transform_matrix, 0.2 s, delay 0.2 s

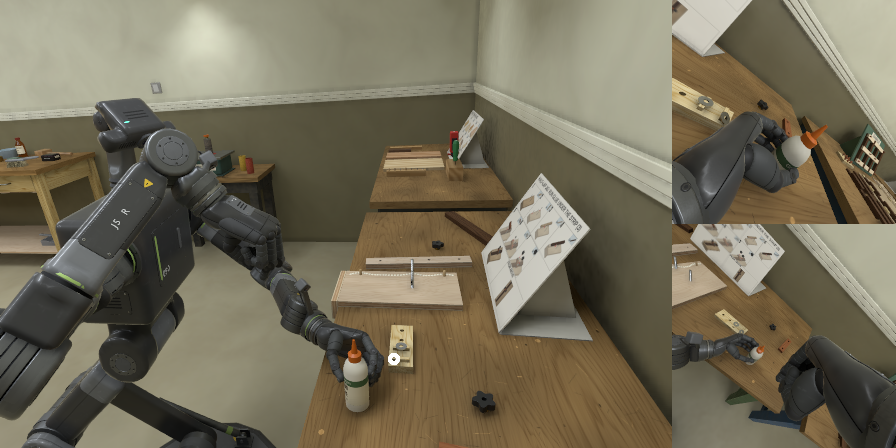R 389 -311 1161, 0 0 -100, 100 -1 0, 0, tips 21 44 80, 17 48 124, 6 44 75, -10 40 66, -22 39 60. L 526 -281 930, 12 -98 -14, -99 -12 -2, 38, tips 15 -19 124, 21 -73 126, 5 -73 125, -12 -72 122, -28 -69 109. Base. Camera 551 -886 1466, -6 93 -37, 100 4 -7
right matrix: 0.011 1.000 -0.002 0.389 1.000 -0.011 -0.001 -0.311 -0.001 -0.002 -1.000 1.161; gripper: 0.000; thumb: 0.021 0.044 0.080; index: 0.017 0.048 0.124; middle: 0.006 0.044 0.075; ring: -0.010 0.040 0.066; little: -0.022 0.039 0.060
left matrix: 0.001 -0.993 0.116 0.526 -0.139 -0.115 -0.984 -0.281 0.990 -0.015 -0.138 0.930; gripper: 0.038; thumb: 0.015 -0.019 0.124; index: 0.021 -0.073 0.126; middle: 0.005 -0.073 0.125; ring: -0.012 -0.072 0.122; little: -0.028 -0.069 0.109
base: 0.000 0.000 0.000

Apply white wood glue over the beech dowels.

right matrix: 0.011 1.000 -0.001 0.389 1.000 -0.011 -0.002 -0.311 -0.002 -0.001 -1.000 1.161; thumb: 0.022 0.044 0.081; index: 0.018 0.048 0.124; middle: 0.006 0.043 0.075
left matrix: 0.007 -0.993 0.115 0.527 -0.146 -0.115 -0.983 -0.282 0.989 -0.010 -0.146 0.925; gripper: 0.024; thumb: 0.015 -0.024 0.123; index: 0.021 -0.070 0.125; middle: 0.005 -0.071 0.124; ring: -0.012 -0.071 0.122
